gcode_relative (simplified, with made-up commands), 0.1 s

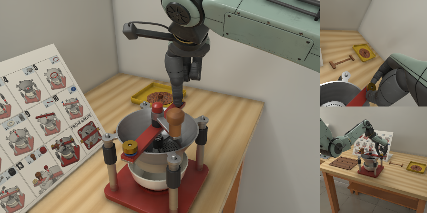R 704 -25 186, 1 1 -100, 52 -86 0, 8, tips 20 38 148, 21 76 149, 8 54 76, -13 52 67. Base. Camera 387 444 482, 54 -68 -50, -79 -61 -2

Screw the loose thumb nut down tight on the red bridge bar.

G91 G1 X0.0 Y-0.3 Z-0.4 A0.1 B-0.1 C-8.2 S0.0
